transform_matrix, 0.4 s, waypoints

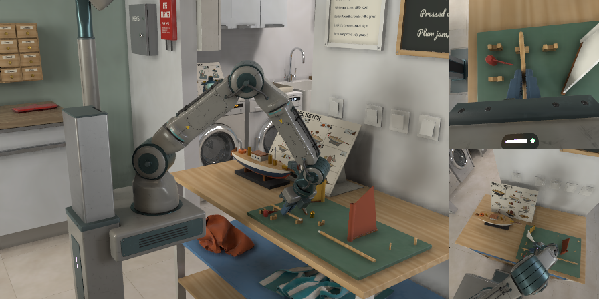R 455 -178 33, 0 58 -81, 100 0 0, 7. Camera -511 -1269 671, 53 80 -28, 84 -55 0
matrix: 0.005 1.000 -0.001 0.455 0.811 -0.004 0.584 -0.178 0.584 -0.003 -0.811 0.033; gripper: 0.007

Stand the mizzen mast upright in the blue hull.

matrix: -0.013 1.000 -0.013 0.460 0.866 0.018 0.500 -0.134 0.500 -0.005 -0.866 0.083; gripper: 0.000
